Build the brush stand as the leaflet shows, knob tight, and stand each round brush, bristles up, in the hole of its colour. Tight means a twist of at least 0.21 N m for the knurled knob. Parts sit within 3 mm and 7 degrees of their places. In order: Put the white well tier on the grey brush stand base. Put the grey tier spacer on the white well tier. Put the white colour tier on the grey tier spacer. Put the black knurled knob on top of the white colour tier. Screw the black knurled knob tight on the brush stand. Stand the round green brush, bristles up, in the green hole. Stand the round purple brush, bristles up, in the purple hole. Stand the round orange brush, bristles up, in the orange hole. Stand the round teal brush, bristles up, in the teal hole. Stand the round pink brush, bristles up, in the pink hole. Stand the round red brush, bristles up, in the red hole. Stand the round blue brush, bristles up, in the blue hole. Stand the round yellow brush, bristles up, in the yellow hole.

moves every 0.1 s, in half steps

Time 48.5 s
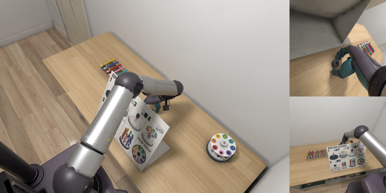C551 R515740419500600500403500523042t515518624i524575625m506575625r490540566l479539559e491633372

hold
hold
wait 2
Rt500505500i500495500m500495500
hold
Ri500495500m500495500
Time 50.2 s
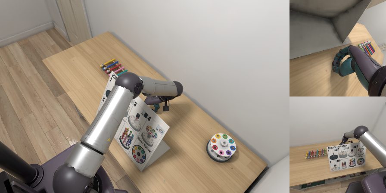C551 R515740419500600500403500523020t515529624i524563625m507563625r490540563l479539557e491633372

Rt501516495i498491497m499491496r500500497
R500496497r500500497l500500498
R500490497m500491497r500500497l500500498
R503478497500502500500
R507462495502506501500r500501497l500501498
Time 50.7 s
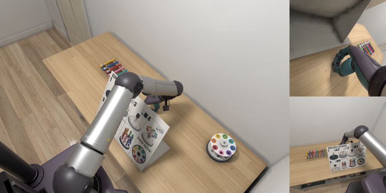C551 R515739419500600500403500523020t515529624i524563625m506563625r491540559l479540554e491633372

R521442494504518501500
R539422490507536503500
R565410486512560502500r499501498l500501498
R589402482514584501500
R610400476518602497500
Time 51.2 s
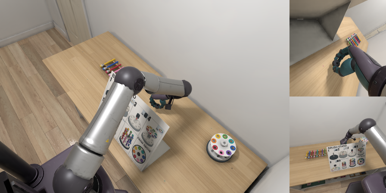C551 R525724418500600506415497553020t515529624i524563625m507563625r490541556l478541551e492621366

R621402472520612491500r500502499l500501499
R630408466522618482500e490396430
R634416462523618475500
R639428453521618468500
R639442443517618463500
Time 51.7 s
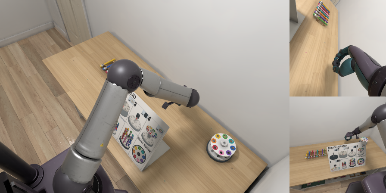C551 R551708412522597513476492597020t515529624i524563625m507563625r490543556l478542550e491602354

R638458432515618463500
R632476419509616466500e461484510
R627492407507616475500
R621504395503618487500
R618512387507618501500
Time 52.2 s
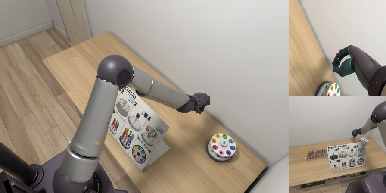C551 R577704395541591492549485586019t515529624i524563625m507563625r490543556l478542550e484598355

R614516376510616516500
R607522368520610529500
R601526363528602538500
R590528367536588542500
R572528383537572537500t502516496
